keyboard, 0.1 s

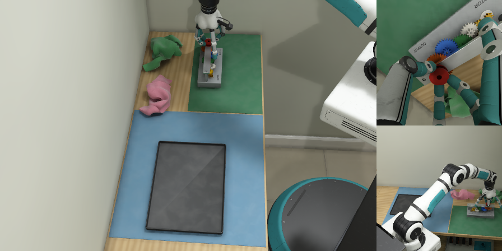R 46 1200 1402, 0 100 0, -100 0 8, 26, tips 0 -22 146, 89 -29 145, 12 17 146, -12 16 147, -89 -29 146. Camera 1307, -2 78 63, 100 3 0

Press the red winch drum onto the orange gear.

> f1 x15
